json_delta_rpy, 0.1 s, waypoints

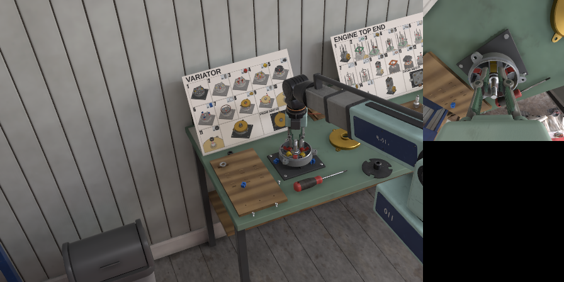R 105 -622 59, 0 0 -100, -86 50 0, 18. Base. Camera 714 546 1120, -20 -76 -62, -94 33 -11

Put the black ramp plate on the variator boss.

{"arm": {"position": {"x": -32.9, "y": 3.0, "z": 20.0}, "rotation": {"roll": -0.1, "pitch": 0.2, "yaw": -0.8}}, "base": {"forward": 0.2, "left": 0.0, "turn_left": 0.0}}
